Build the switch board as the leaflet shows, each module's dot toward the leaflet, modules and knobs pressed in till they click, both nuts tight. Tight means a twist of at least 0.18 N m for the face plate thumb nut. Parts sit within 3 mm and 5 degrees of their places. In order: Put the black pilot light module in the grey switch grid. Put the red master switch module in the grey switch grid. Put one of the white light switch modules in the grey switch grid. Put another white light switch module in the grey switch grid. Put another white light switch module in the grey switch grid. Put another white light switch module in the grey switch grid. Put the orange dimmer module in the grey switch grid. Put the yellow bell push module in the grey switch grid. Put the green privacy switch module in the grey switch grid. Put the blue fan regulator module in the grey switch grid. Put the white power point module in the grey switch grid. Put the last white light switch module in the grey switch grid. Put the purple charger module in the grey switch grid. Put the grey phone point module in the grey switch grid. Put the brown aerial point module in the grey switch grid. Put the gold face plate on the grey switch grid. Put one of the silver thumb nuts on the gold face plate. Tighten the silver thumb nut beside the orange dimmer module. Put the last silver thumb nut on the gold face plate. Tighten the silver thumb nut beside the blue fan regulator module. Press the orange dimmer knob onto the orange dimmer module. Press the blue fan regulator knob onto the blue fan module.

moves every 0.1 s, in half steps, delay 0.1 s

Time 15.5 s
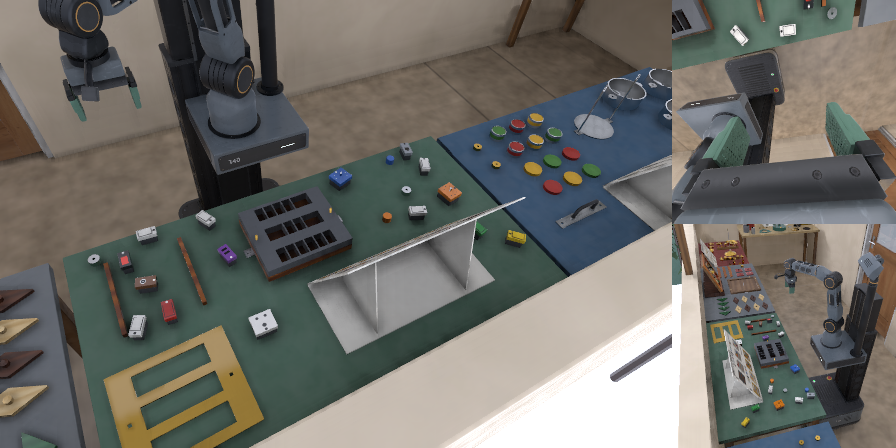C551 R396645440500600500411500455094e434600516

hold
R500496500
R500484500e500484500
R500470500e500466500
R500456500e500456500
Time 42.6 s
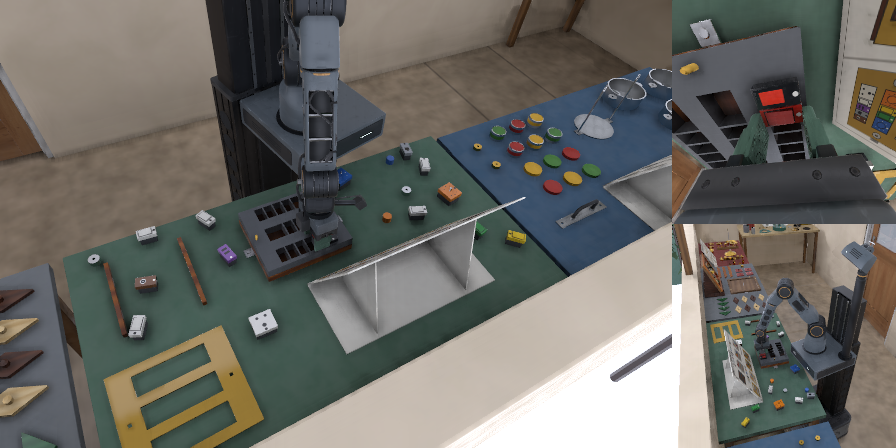C551 R503714413500600500546500411044e499588450

hold
hold
R500502500500498500520
R500500500
hold
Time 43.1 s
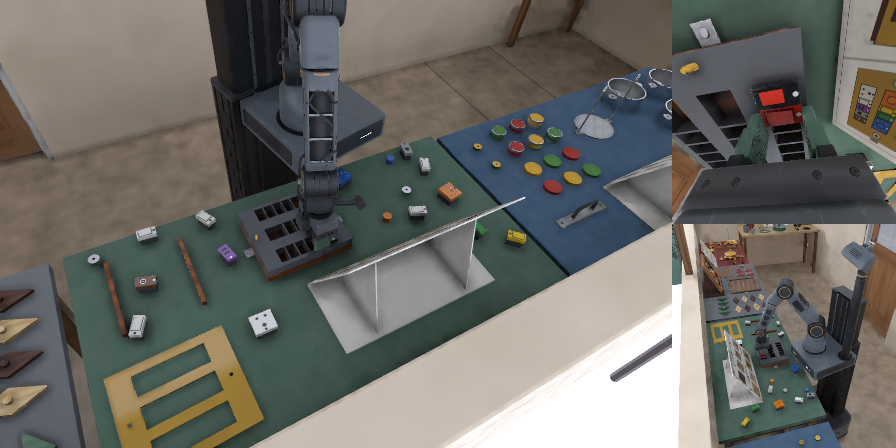C551 R503714413500600500546500411044e499588450

hold
hold
R500498500
R500488500
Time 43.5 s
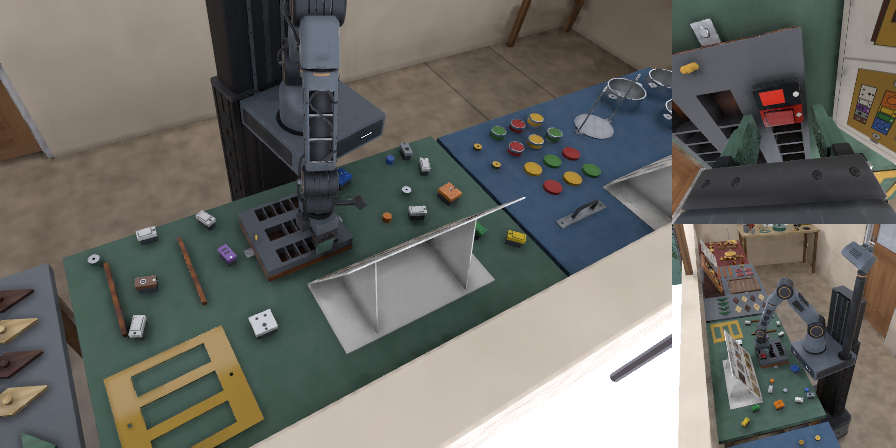C551 R503714413500600500547500412064e499588450

R503476500
R510470507500502500500
R520472520500504500500
R537482537500508500500
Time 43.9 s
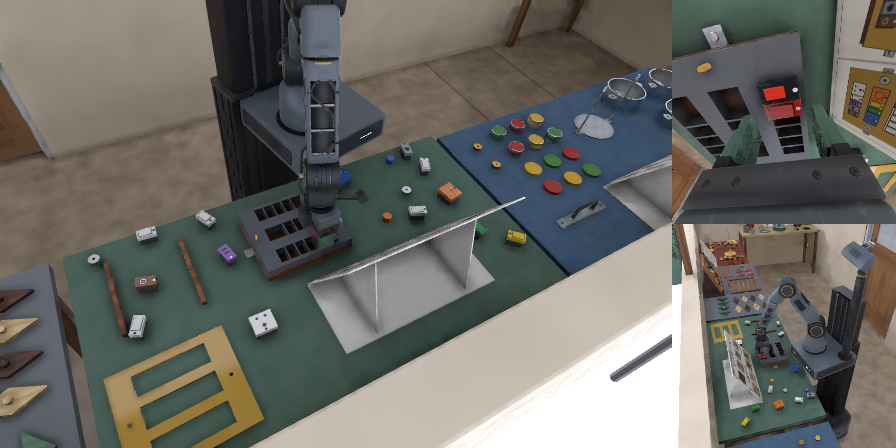C551 R505709414500600500546500411064e499586454

R553494553502510499500
R572502569502512499500
R586502581500514500500
R594502588500516500500
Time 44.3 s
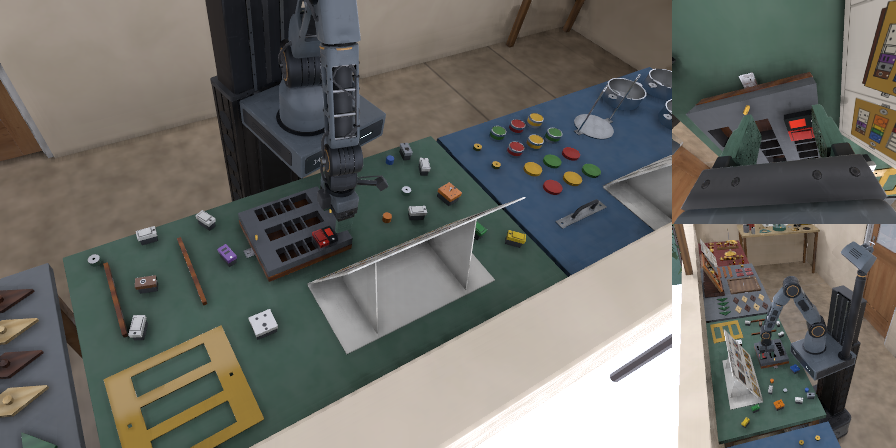C551 R517708427500600500539500408064e505582461

R596502588500516500500
R595502586502516499500
R594498588502516499500
R595498589502516499500
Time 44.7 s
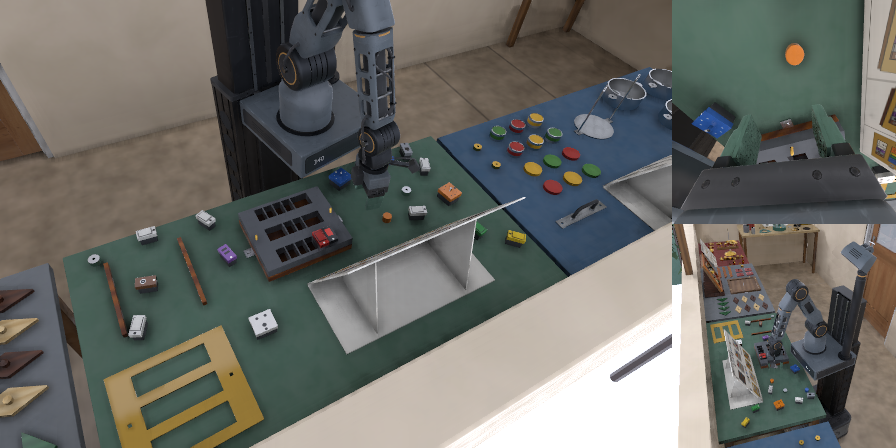C551 R537708445499600500527500404064e516580470

R594498592500516497500
R594500592500516497500
R596500591502516499500
R596500588502516499500
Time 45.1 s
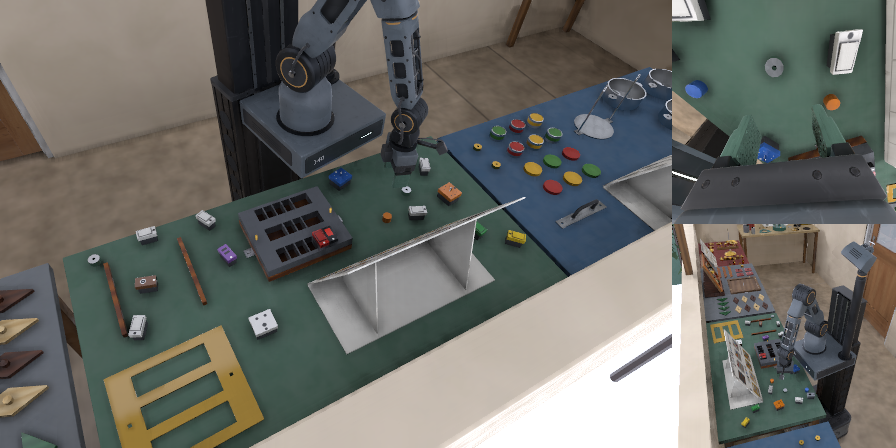C551 R557708465499600499516499401064e526580480

R594500585502516499500
R587502578502514499500
R577508568502512499500
R559518551502510499500
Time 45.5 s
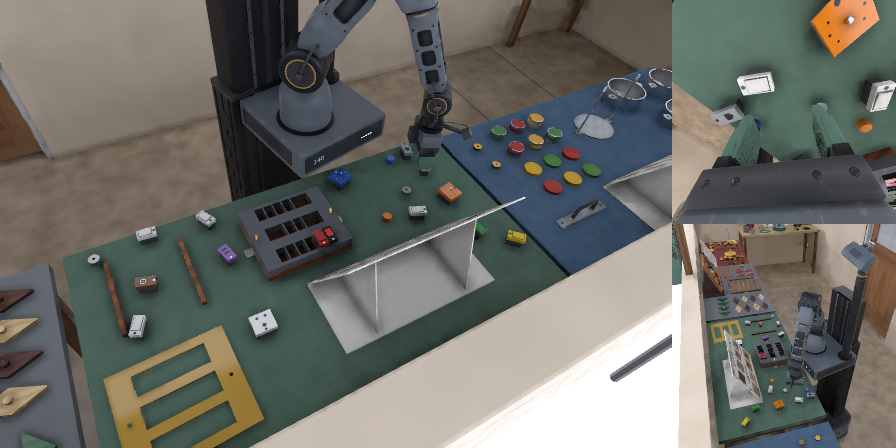C551 R576708482499600499505499400064e535584490

R540526535502508499500
R523530518
R510528507
R504520502502500499500
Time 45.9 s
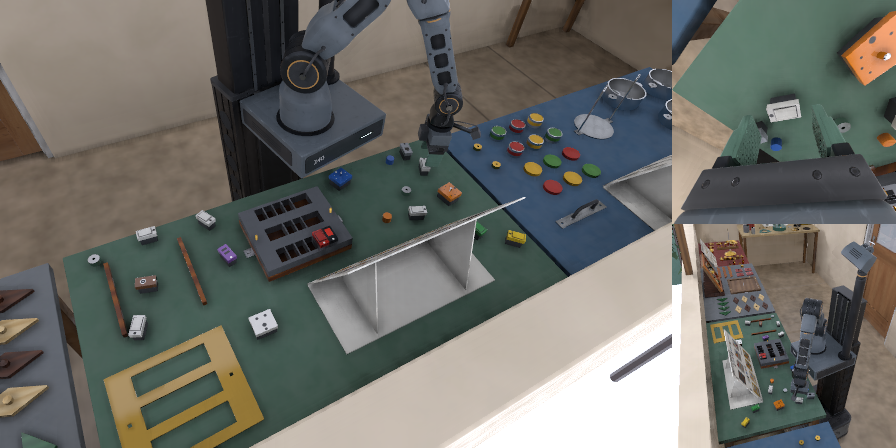C551 R583714489499600500500500400064e543589493

R503512500
hold
hold
hold
R499508498500498500500
